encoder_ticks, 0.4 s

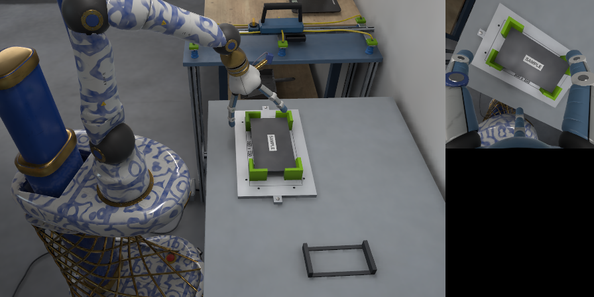R joints 16 -3 57 123 2 37 113, 370 274 149, 29 23 -93, 31 -94 -13, 142, tips 0 -88 144, 76 44 144, -76 44 144. Torso joints 494. Base. Camera 541 -614 884, -21 67 -71, 96 28 -2
2232,2019,2698,3443,2067,2474,3338,142,0,-88,144,76,44,144,-76,44,144,494,0,0,2048

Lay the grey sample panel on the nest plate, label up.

2228,1961,2665,3468,2162,2461,3251,142,0,-88,144,76,44,144,-76,44,144,494,0,0,2048
